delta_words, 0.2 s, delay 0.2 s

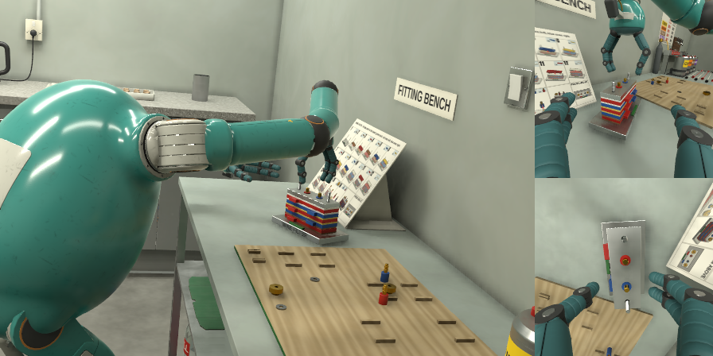R 177 425 1786, 1 100 0, 80 0 60, 68, tips 0 -43 146, 12 42 146, -12 42 146. L 32 454 1878, 84 9 -54, -54 0 -84, 126, tips 0 75 145, 12 -74 147, -12 -74 147. Base. Camera 583, 3 24 97, 99 -11 0

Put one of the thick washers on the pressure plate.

R left 2 up 6 near 60 tipaway 0 open 1t500500500i500500500m500500500 L right 0 B500500500
